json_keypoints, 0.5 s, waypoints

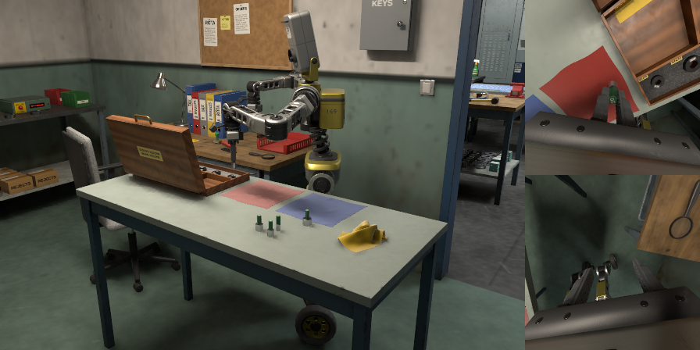R 359 -297 172, 1 1 -100, -9 -100 -1, 68. L 342 313 155, 0 0 -100, 27 -96 0, 13. Base. Camera -86 2175 680, 15 -94 -30, -99 -16 -1
{"right": {"points": [358.1, -298.2, 292.0, 362.5, -253.5, 172.3, 355.0, -341.5, 171.7]}, "left": {"points": [342.8, 313.3, 275.0, 346.7, 297.0, 155.0, 337.9, 328.8, 155.0]}, "base": [0.0, 0.0, 0.000]}

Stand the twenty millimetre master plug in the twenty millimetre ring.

{"right": {"points": [358.2, -298.4, 291.9, 362.5, -253.6, 172.2, 355.0, -341.6, 171.6]}, "left": {"points": [457.1, 153.6, 274.4, 458.6, 143.3, 154.4, 456.1, 163.2, 154.3]}}
